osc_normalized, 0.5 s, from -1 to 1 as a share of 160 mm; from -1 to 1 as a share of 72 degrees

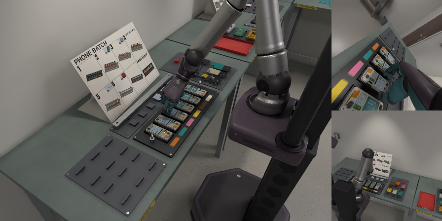R 403 121 33, 23 -2 -97, 3 100 -2, 45, tips 15 17 125, 24 77 126, 7 77 125, -10 40 66, -22 39 59. Camera 5 819 737, 39 -64 -67, -85 -52 0

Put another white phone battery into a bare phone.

[0.226, -0.122, 0.031, 0.003, 0.060, 0.008, 0.06, 0.000, 0.000, 0.000, 0.000, 0.000, 0.000, 0.000, 0.000, 0.000, 0.000, 0.000, 0.000, 0.000, 0.000, 0.000]
